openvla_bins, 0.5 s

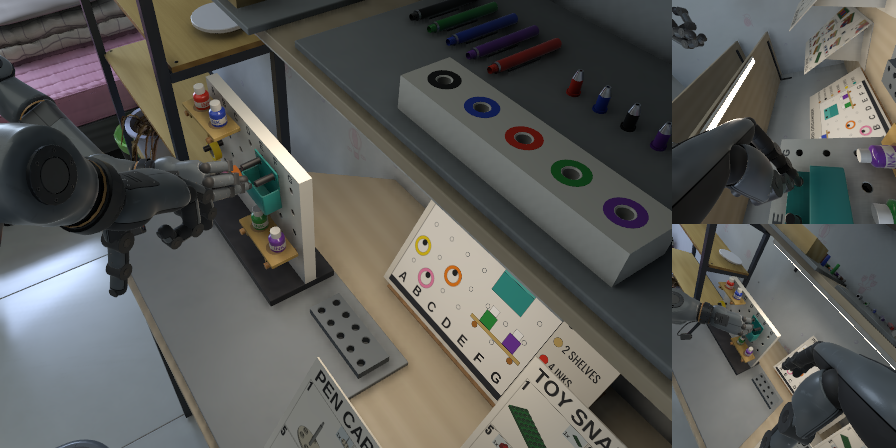R -191 26 646, 0 69 73, 56 -60 57, 96, tips 17 -13 122, 29 105 124, 6 107 125, -13 40 67. L -156 -69 992, 80 -16 57, -59 -14 79, 0, tips 15 -41 123, 24 -48 124, 6 -45 63, -14 -43 57. Camera 921, 0 -69 -73

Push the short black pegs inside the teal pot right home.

128 128 128 128 128 128 255 128 128 128 128 128 128 128 128 128 128 128 128 130 128 127 128 128 128 0 128 128 128 128 128 128 128 128 128 128 128 128
